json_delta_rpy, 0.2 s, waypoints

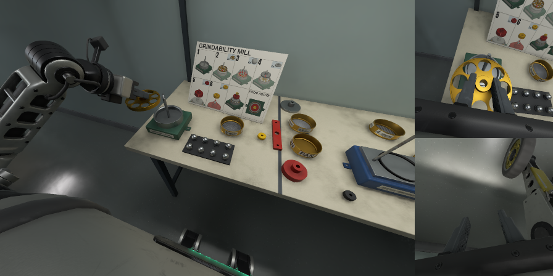R 94 -328 488, 18 11 -98, -50 87 0, 50. L 424 365 1021, 72 -3 -70, -4 -100 0, 27. Base. Camera 113 26 1272, 61 21 -76, 33 -94 0

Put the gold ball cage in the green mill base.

{"right": {"position": {"x": 0.0, "y": 0.0, "z": -0.1}, "rotation": {"roll": 0.3, "pitch": -0.5, "yaw": 0.0}}, "left": {"position": {"x": -8.9, "y": -4.0, "z": -5.5}, "rotation": {"roll": 0.1, "pitch": -0.2, "yaw": -0.1}, "grip": 0.00}}
